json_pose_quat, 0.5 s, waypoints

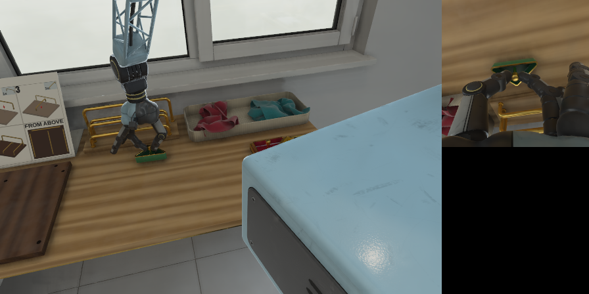R 866 185 60, 0 0 -100, 50 87 0, 9, tips 0 -18 175, 30 110 169, 0 15 177, -30 105 172. Camera 63 298 611, 72 -35 -60, -46 -89 -4
{"arm": {"position": [0.866, 0.185, 0.060], "rotation": [0.002, 0.258, 0.966, 0.001], "gripper": 0.009, "thumb": [0.000, -0.018, 0.175], "index": [0.030, 0.110, 0.169], "middle": [0.000, 0.015, 0.177], "ring": [-0.030, 0.105, 0.172]}}

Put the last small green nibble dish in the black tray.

{"arm": {"position": [0.865, 0.185, 0.115], "rotation": [-0.002, 0.263, 0.965, -0.002], "gripper": 0.000, "thumb": [0.000, -0.001, 0.168], "index": [0.030, 0.108, 0.170], "middle": [0.000, -0.012, 0.164], "ring": [-0.030, 0.108, 0.170]}}
